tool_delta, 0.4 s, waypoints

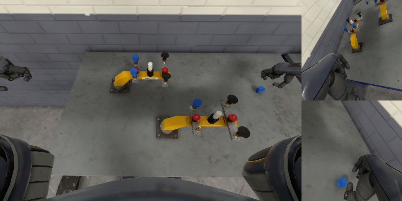R 584 515 397, -1 100 -1, -64 0 76, 17, tips 17 24 107, 17 69 108, 6 43 74, -10 40 66, -21 39 59. L -453 358 264, -1 100 0, -82 0 -57, 33, tips 15 -14 109, 15 -80 110, 6 -43 74, -10 -40 66, -22 -39 59. Base. Head 0 60. Camera 594, 0 87 50, 100 0 0

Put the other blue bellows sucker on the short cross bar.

R499501504500499501501t500500500i500500500m500500500r500500499l500500500 L500500500500500500501t500500500i500500500m500500500r500500500l500500500 B500500500
